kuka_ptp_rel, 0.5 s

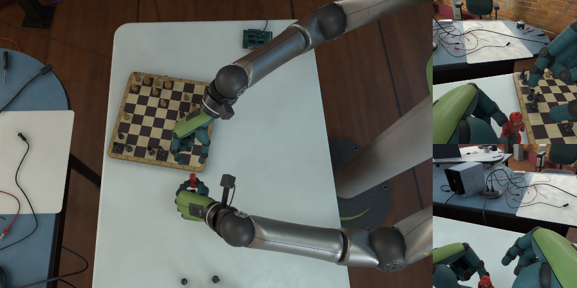R joints 53 1 -47 62 39 -50 51, 695 120 209, -3 63 -78, 100 4 0, 21, tips 15 21 124, 15 72 125, 6 43 74, -10 40 66, -21 39 59. L joints 37 21 -20 68 57 -55 17, 694 165 141, 0 -64 -77, -100 -1 1, 0, tips 16 -36 124, 16 -55 126, 6 -44 64, -10 -43 57, -22 -42 51. Camera 639 374 1021, -1 -34 -94, -100 2 1

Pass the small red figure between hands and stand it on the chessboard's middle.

R: PTP_REL {A1 -1.81, A2 -3.04, A3 -0.44, A4 -3.24, A5 -4.49, A6 3.73, A7 6.66}
R: GRIP(14.6)
R: SET_thumb({thumb_x 0.1, thumb_y 2.0, thumb_z 1.0})
R: SET_index({index_x 0.2, index_y -1.9, index_z 0.1})
R: SET_middle({middle_x 0.1, middle_y 0.9, middle_z -0.2})
R: SET_ring({ring_x 0.1, ring_y 0.9, ring_z -0.2})
L: PTP_REL {A1 0.01, A2 -0.01, A3 -0.03, A4 0.03, A5 -0.05, A6 0.00, A7 0.05}
